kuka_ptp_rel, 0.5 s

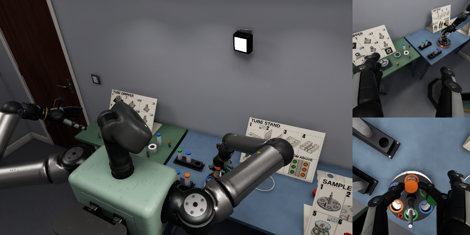R joints 104 35 -127 100 -42 -3 -154, 601 -159 109, 27 20 -94, 60 -80 1, 27, tips 0 -23 145, 23 83 143, 0 22 147, -23 90 139. L joints 97 132 -63 120 -66 47 157, 318 500 452, 70 -46 -54, -58 -81 -6, 126, tips 0 76 145, 23 -74 147, 0 -74 147, -23 -74 147. Torso joints 833. Base. Camera -285 -368 1092, 73 38 -57, 44 -90 -4

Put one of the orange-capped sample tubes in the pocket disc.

R: PTP_REL {A1 2.06, A2 -0.54, A3 1.28, A4 0.80, A5 -2.19, A6 1.23, A7 1.67}
R: GRIP(44.5)
R: SET_thumb({thumb_x 0.0, thumb_y -10.2, thumb_z 0.3})
R: SET_index({index_x 0.0, index_y 12.1, index_z -7.1})
R: SET_middle({middle_x 0.0, middle_y 9.6, middle_z 0.3})
R: SET_ring({ring_x 0.0, ring_y 4.1, ring_z -4.1})
L: PTP_REL {A1 -0.02, A2 0.06, A3 -0.05, A4 -0.07, A5 0.00, A6 0.06, A7 -0.12}
